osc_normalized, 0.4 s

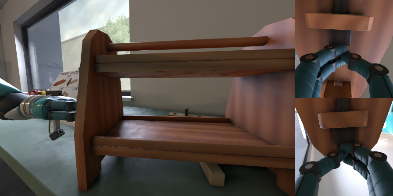R 421 -169 247, -14 99 0, -99 -14 0, 0, tips 0 -3 144, 12 3 146, -12 3 145. L 372 192 111, 14 -99 1, 99 14 0, 0, tips 0 3 144, 12 -3 145, -12 -2 146. Base. Head 14 6. Camera 176 23 158, 96 25 -10, 25 -97 0

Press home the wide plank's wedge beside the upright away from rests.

[0.001, 0.003, -0.036, 0.000, 0.000, 0.000, 1.00, 0.000, 0.000, 0.000, 0.000, 0.000, 0.000, 0.000, 0.000, 0.000, 0.003, -0.006, -0.033, 0.000, 0.000, 0.000, 1.00, 0.000, 0.000, 0.000, 0.000, 0.000, 0.000, 0.000, 0.000, 0.000, 0.000, 0.000, 0.000, 0.000, 0.000]
